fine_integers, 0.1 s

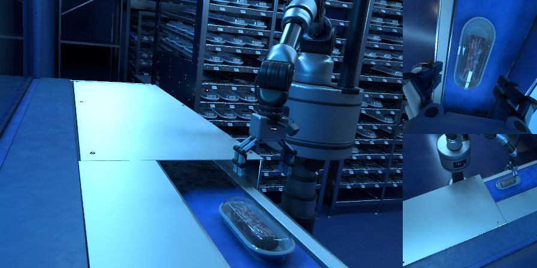R 441 448 951, 0 1 -100, 100 1 0, 120. Camera 935 1324 1285, -33 -91 -24, -94 31 10
44134,44805,95063,-22081,-22326,-94,12000

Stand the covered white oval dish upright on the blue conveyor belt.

44022,44717,95729,-22061,-22329,23,12000
